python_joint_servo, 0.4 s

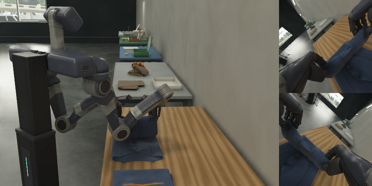R joints 0 32 28 96 32 -115 -65, 477 -216 977, 3 10 -99, 54 83 11, 5, tips 16 40 123, 20 61 126, 4 59 125, -13 55 122, -28 55 109. L joints -80 31 16 95 -58 -115 69, 341 -80 977, 10 3 -99, -84 -54 -10, 1, tips 17 -44 122, 20 -61 126, 4 -58 125, -13 -53 122, -27 -55 109. Torso joints 633. Base. Camera -733 -1158 1572, 73 63 -28, 65 -76 1
right.servo_j([-0.007, 0.560, 0.485, 1.668, 0.550, -2.010, -1.134])
right.gripper.move(0.005)
right.move_thumb(0.016, 0.040, 0.123)
right.move_index(0.020, 0.061, 0.126)
right.move_middle(0.004, 0.059, 0.125)
right.move_ring(-0.013, 0.055, 0.122)
right.move_little(-0.028, 0.055, 0.109)
left.servo_j([-1.398, 0.538, 0.281, 1.654, -1.021, -2.009, 1.197])
left.gripper.move(0.001)
left.move_thumb(0.017, -0.044, 0.122)
left.move_index(0.020, -0.061, 0.126)
left.move_middle(0.004, -0.058, 0.125)
left.move_ring(-0.013, -0.053, 0.122)
left.move_little(-0.027, -0.055, 0.109)
torso.move(0.633)
base.move(0.000, 0.000, 0.000)

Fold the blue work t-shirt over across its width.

right.servo_j([-0.009, 0.561, 0.484, 1.667, 0.548, -2.008, -1.132])
right.gripper.move(0.000)
right.move_thumb(0.018, 0.065, 0.111)
right.move_index(0.020, 0.042, 0.119)
right.move_middle(0.004, 0.052, 0.122)
right.move_ring(-0.013, 0.053, 0.121)
left.servo_j([-1.396, 0.536, 0.282, 1.657, -1.019, -2.009, 1.195])
left.gripper.move(0.000)
left.move_thumb(0.018, -0.066, 0.111)
left.move_index(0.021, -0.043, 0.120)
left.move_middle(0.004, -0.050, 0.121)
base.move(-0.015, -0.015, 0.000)
